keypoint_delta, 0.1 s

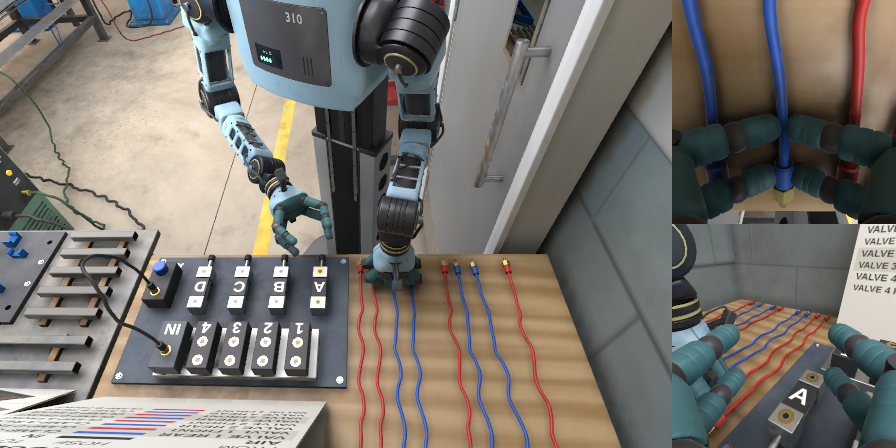R -85 605 477, 50 3 -87, -87 0 -50, 61, tips 19 -38 131, 19 39 131, -19 39 131, -19 -38 131. L 81 750 456, 0 100 0, -100 0 4, 1, tips 18 8 108, 19 -9 108, -19 -12 108, -19 12 108. Base. Camera 1591, -4 77 64, 100 6 0

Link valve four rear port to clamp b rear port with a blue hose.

R500500499497500499504500503t500500500i500500500m500500500r500500500 L501504500505500500496500501t500492494i500513491m500512492r500488492 B500500500
